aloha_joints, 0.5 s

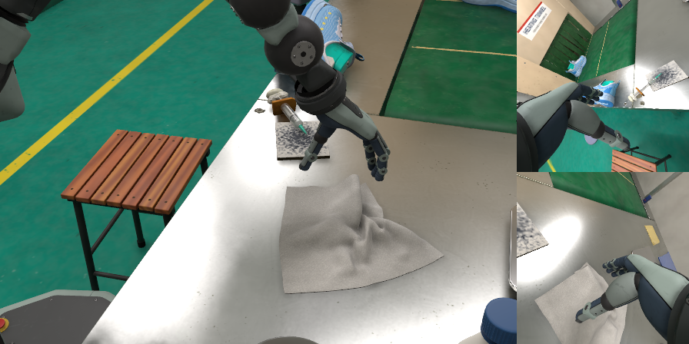R joints 134 -6 -42 107 -33 -4 10, 501 -375 66, -17 5 -99, 94 -30 -17, 81, tips 13 -10 103, 18 89 104, 3 89 105, -11 90 102. L joints 160 -5 60 105 51 -23 20, 434 -49 235, 0 0 -100, -100 0 0, 81, tips 13 10 103, 18 -89 104, 3 -89 105, -11 -90 102. Torso joints 630. Camera 130 -946 543, 32 75 -58, 90 -43 -5
[2.784, -0.084, 1.052, 1.836, 0.886, -0.408, 0.341, 1.00, 0.013, 0.010, 0.103, 0.018, -0.089, 0.104, 0.003, -0.089, 0.105, -0.011, -0.090, 0.102, 2.336, -0.099, -0.737, 1.863, -0.583, -0.078, 0.166, 1.00, 0.013, -0.010, 0.103, 0.018, 0.089, 0.104, 0.003, 0.089, 0.105, -0.011, 0.090, 0.102, 0.630]

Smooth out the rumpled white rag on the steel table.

[2.784, -0.083, 1.052, 1.836, 0.886, -0.408, 0.341, 1.00, 0.013, 0.010, 0.103, 0.018, -0.089, 0.104, 0.003, -0.089, 0.105, -0.011, -0.090, 0.102, 2.328, -0.098, -0.730, 1.853, -0.578, -0.077, 0.176, 1.00, 0.013, -0.010, 0.103, 0.018, 0.089, 0.104, 0.003, 0.089, 0.105, -0.011, 0.090, 0.102, 0.630]
